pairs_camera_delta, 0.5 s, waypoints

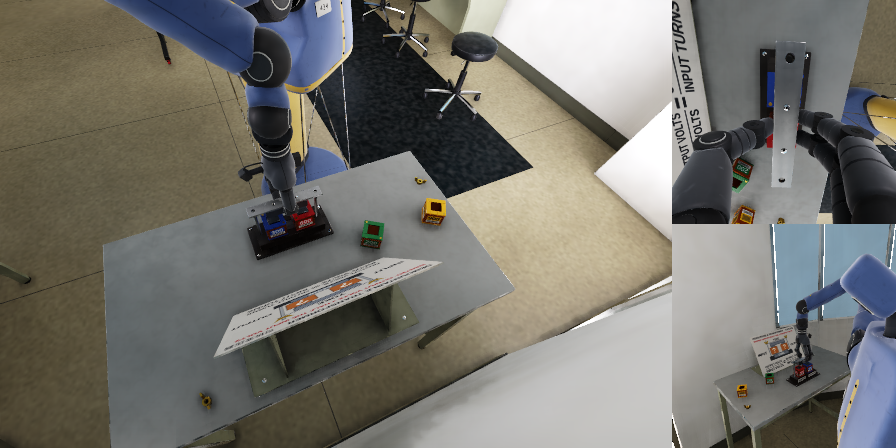R -129 -57 788, -3 52 85, -39 -79 46, 23, tips 0 -22 176, 15 24 178, -15 24 178. Base. Camera 783, 3 -54 -84

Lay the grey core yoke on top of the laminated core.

position x=+0 y=+5 z=+9 grip=-14 thumb thumb_x=+0 thumb_y=+29 thumb_z=-14 index index_x=+0 index_y=-26 index_z=-10 middle middle_x=+0 middle_y=-26 middle_z=-10 | base forward=+0 left=+0 turn_left=+0.0
